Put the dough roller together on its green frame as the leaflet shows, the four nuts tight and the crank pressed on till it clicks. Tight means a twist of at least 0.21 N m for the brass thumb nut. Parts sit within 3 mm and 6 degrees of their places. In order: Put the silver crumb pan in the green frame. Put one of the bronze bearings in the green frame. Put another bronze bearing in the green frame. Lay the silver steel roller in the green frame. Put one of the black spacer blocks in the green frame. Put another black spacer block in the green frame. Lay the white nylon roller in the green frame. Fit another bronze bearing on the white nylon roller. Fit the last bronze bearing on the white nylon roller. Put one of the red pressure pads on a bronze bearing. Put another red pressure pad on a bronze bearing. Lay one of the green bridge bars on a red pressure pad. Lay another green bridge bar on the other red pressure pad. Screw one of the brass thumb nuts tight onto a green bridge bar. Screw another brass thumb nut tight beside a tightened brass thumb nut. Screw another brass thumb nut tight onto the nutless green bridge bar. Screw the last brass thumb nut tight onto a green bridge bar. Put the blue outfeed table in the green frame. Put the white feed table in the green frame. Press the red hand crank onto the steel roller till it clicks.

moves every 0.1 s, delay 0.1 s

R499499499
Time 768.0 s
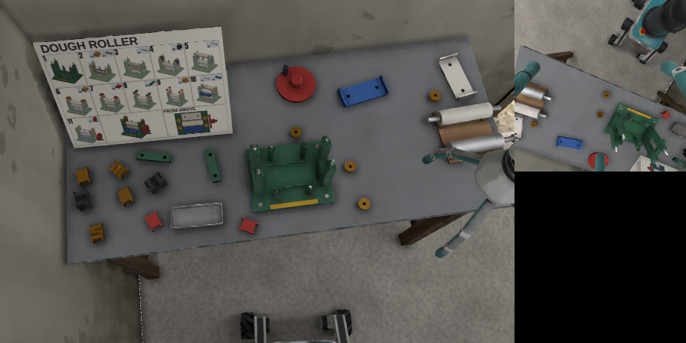C571 R591702304500600500400500498175t500404700i583548700m417548700e646626233

hold
R499500499e503499501
Re503495501
Re503490502
Re503487503
Re503484504
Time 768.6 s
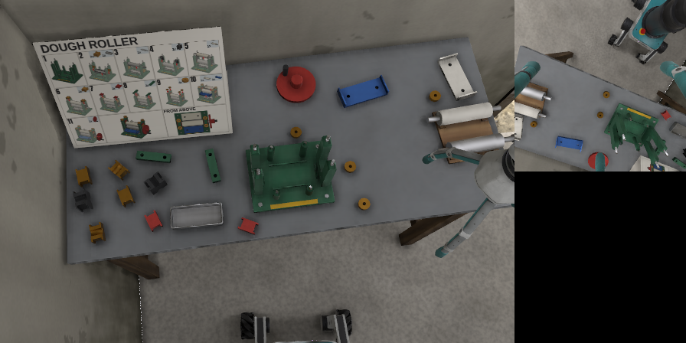C571 R591702304500600500400500498175t500404700i583548700m417548700e646623233

Re504482504
Re504480505
Re504479505
Re503479505
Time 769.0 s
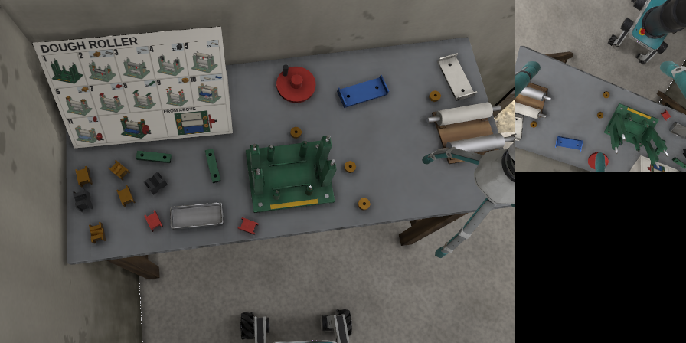C571 R591702304500600500400500498175t500404700i583548700m417548700e646615235

Re503481505
Re503483505
Re504485505
R499498499e504488504
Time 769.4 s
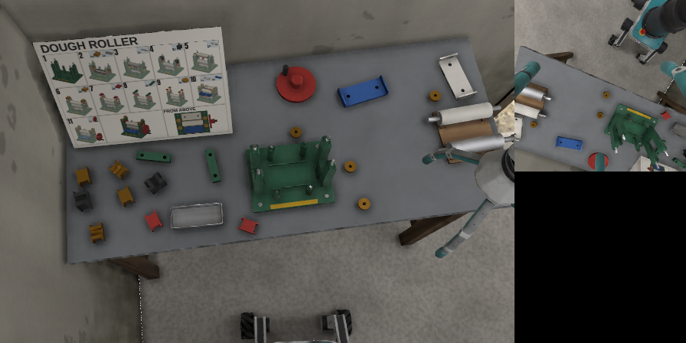C571 R591702304500600500400500498175t500404700i583548700m417548700e646608237

Re503491502
R499498498
hold
hold
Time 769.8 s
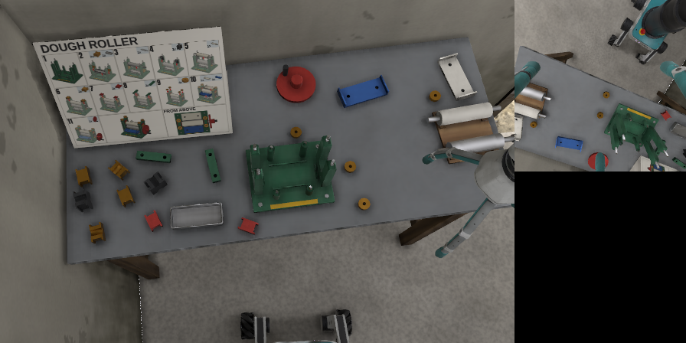C571 R591702304500600499400500498175t500404700i583548700m417548700e646605237

hold
B501502504
B505508515
B511517529
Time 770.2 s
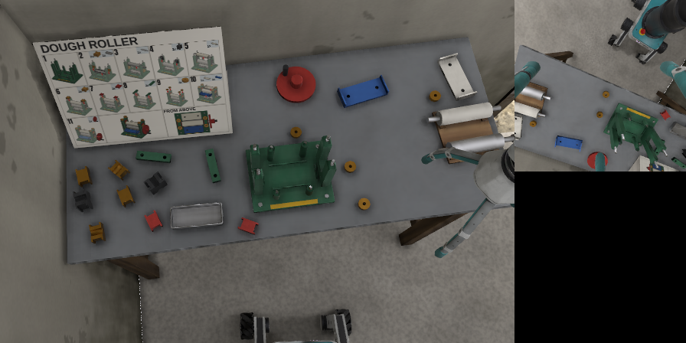C571 R589702305499600500400499496175t500404700i583548700m417548700e644605240

B516525544
B519532556
R493498499 B522537565
B524540570
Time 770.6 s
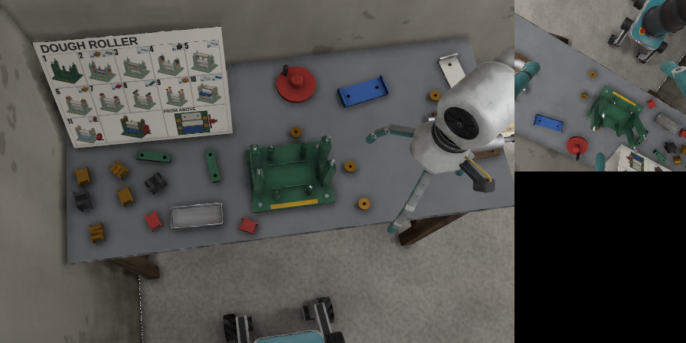C571 R558702319500600500402500480175t500404700i583548700m417548700e622604264

B524540572
B522538569
B520533561
B517527550
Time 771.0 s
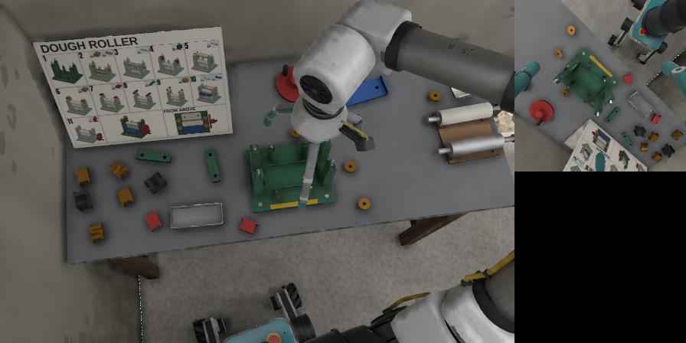C571 R516702329501600500408500461175t500404700i583548700m417548700e593605288

B513520538
B508512523
hold
hold
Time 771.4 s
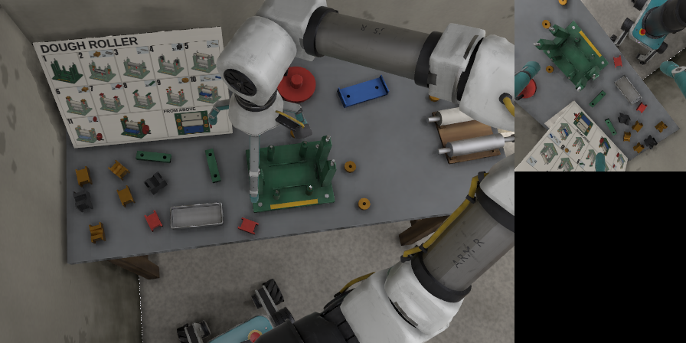C571 R501702331500600500411500454175t500404700i583548700m417548700e582606296

hold
hold
hold
hold
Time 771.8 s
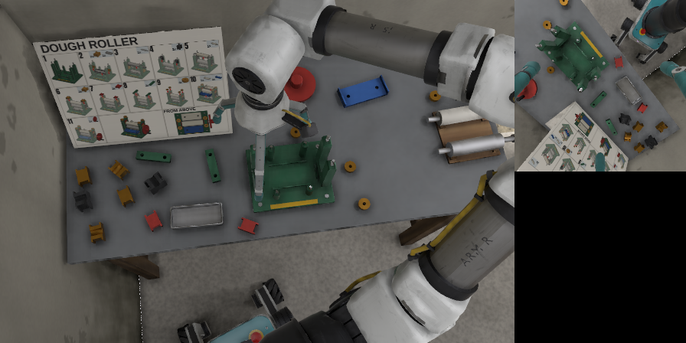C571 R503702331500600499411499454175t500404700i583548700m417548700e582606296

hold
hold
hold
hold
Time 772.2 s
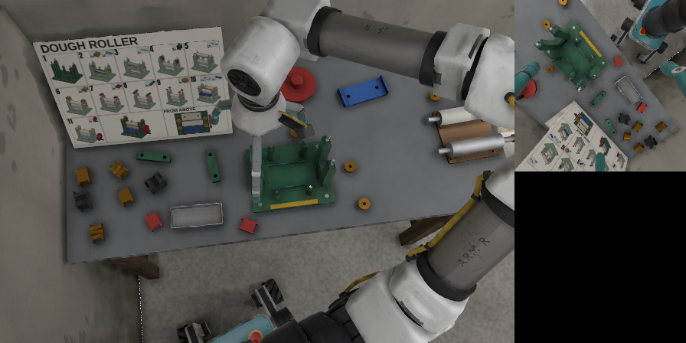C571 R502702331500600500411500454175t500404700i583548700m417548700e581605295

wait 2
R502498500
R506496501501499501500
R510495503
R515494505501498502500e519507493
R519493507501497503500e523509491
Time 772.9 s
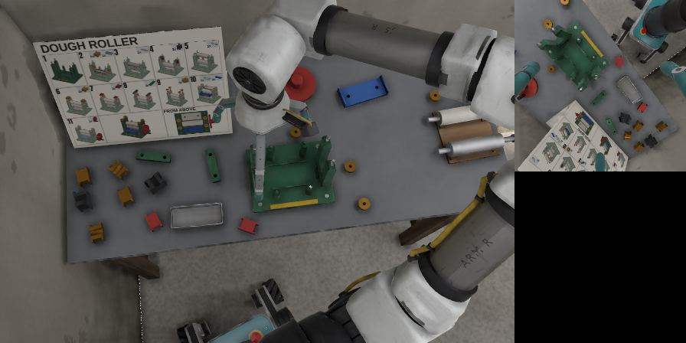C571 R505701332499600500411499453175t500404700i583548700m417548700e585607294

R523492508501496504500e528512488
R527492507502496504500e532515487
R529493507502495504500e535519487
R531494507502494505500e538523486
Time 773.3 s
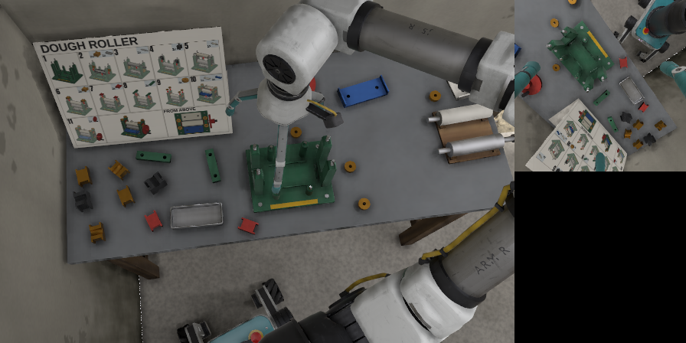C571 R513699335494600502414496450175t500404700i583548700m417548700e595611290

R532496507502492506500e539528486
R533499506501490507500e541532486
R532502504501489507500e541537488
R530505502501487507500e540542490
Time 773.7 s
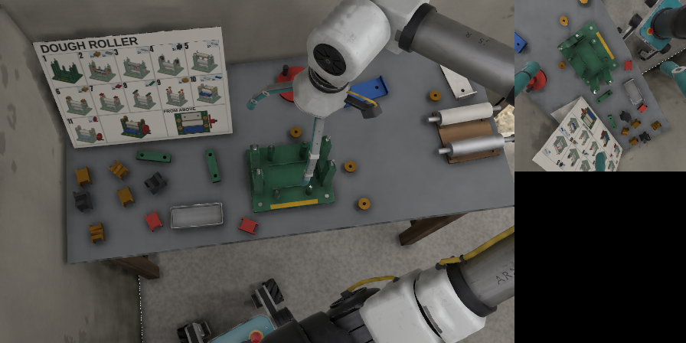C571 R524698338486599502420490441175t500404700i583548700m417548700e609621285

R527509501502485508500e537547492
R522513499502483509500
R516517498502480509500
R509520497502478509500
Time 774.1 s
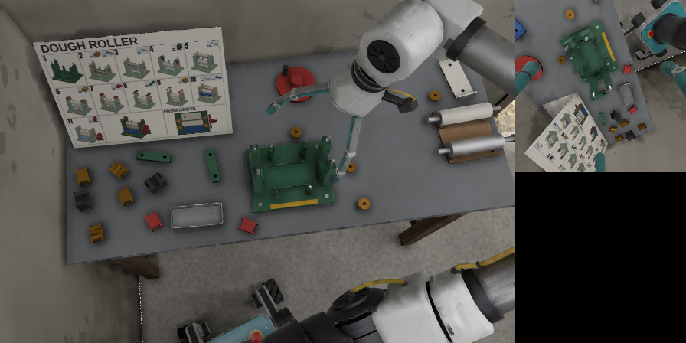C571 R532702338475597500433483428175t500404700i583548700m417548700e621638282

R502522496503475509500e520559510
R495523495503473509500e515561515
R487523494504471509500e510563520
R480523494505469509500e501557525
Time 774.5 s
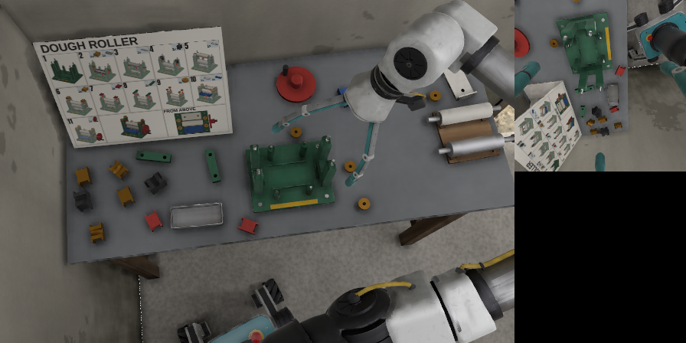C571 R533709337464593494460479411175t500404700i583548700m417548700e627659287

R473521493507466508500e495552529
R468519492508464507500e488545534
R464517491509463506500e483540536
R462514490510462506500e478533538
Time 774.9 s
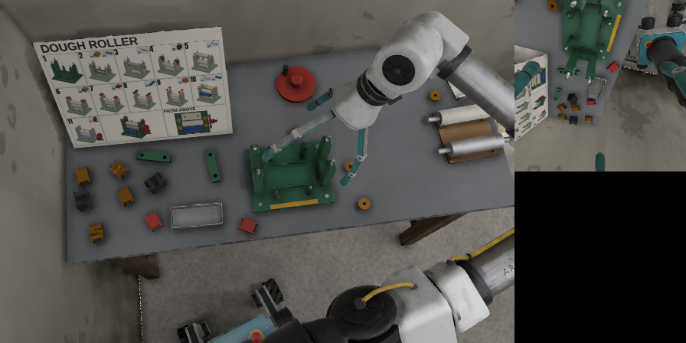C571 R524717335459590486501485401175t500404700i583548700m417548700e623677299

R460511489510462505500e474525538
R459508489511462504500e471516538
R460506488512462502500e468508538
R462504489513462500500e465503538
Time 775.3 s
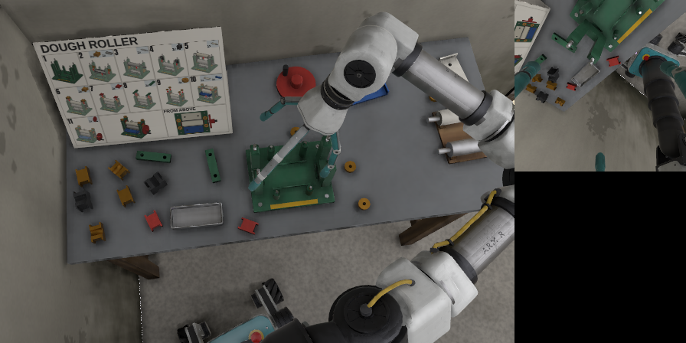C571 R509721331463590478550500413175t500404700i583548700m417548700e612684314

R464502489514463499500e463498536
R467500489514464498500e465492532
R470499490514465497500e464485529
R474498491513467496500e467483525
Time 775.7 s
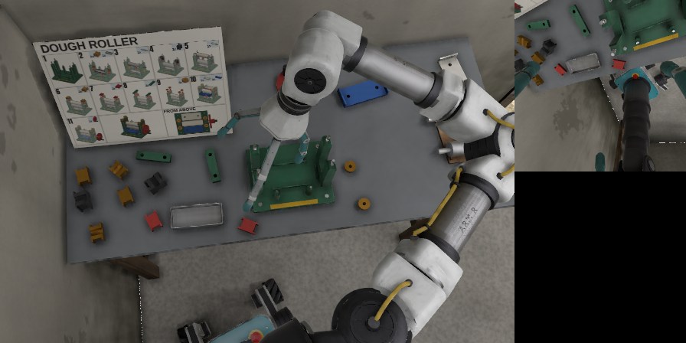C571 R499723328473594479579509440175t500404700i583548700m417548700e598682327

R478497492513470495500e467482522
R481497494512472494500e471479518
R484496495511474494500e472478515
R486496497510477494500e476478512
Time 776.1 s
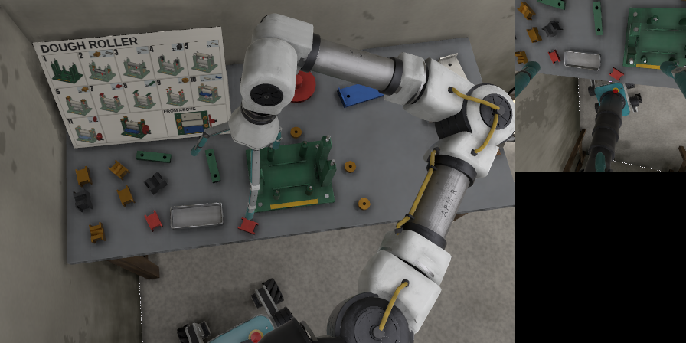C571 R493722326485598486596510473175t500404700i583548700m417548700e586675334

R489496497510480494500e479480509
R491496498509483494500e482482507
R493495499508485495500e484481504
R495496499506488495500e488486503
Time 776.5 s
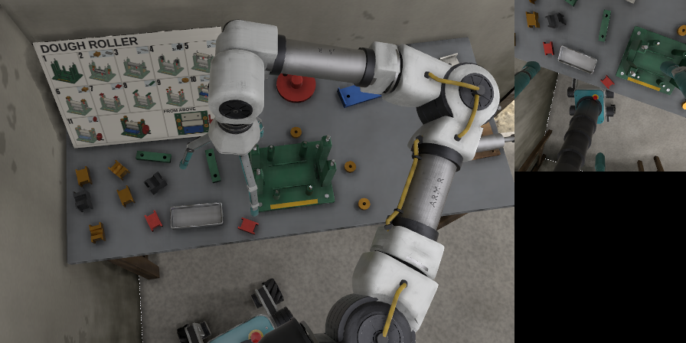C571 R489721327495600495600505498175t500404700i583548700m417548700e578668338

R496496499505491496500e493489502
R498498499503494497500e496494501
R498498499502496499500
hold
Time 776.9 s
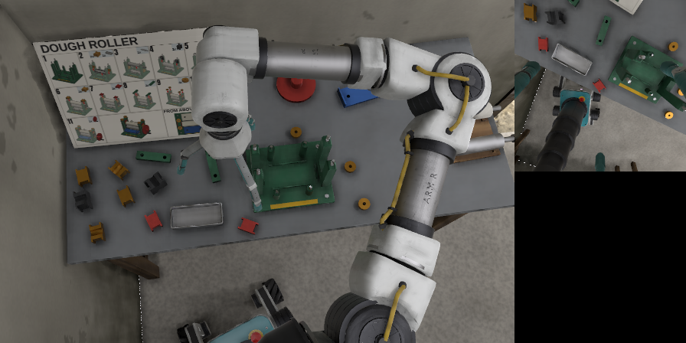C571 R489721327500600500600500509175t500404700i583548700m417548700e575664338

hold
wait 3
R499498497
hold
R499498497
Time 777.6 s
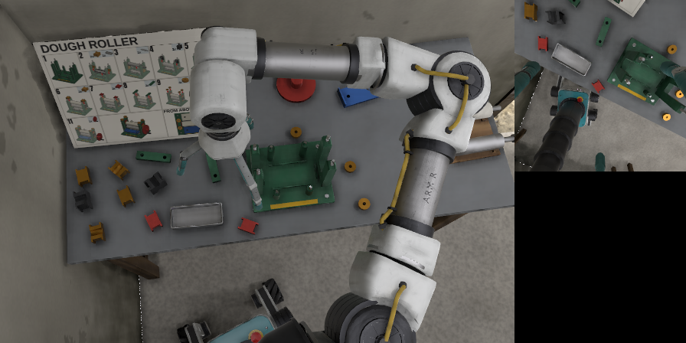C571 R488721327500600500600500510175t500404700i583548700m417548700e574664338

hold
hold
R493508496t500503500i497499500m503499500
R486519494t500509500i492496500m508496500
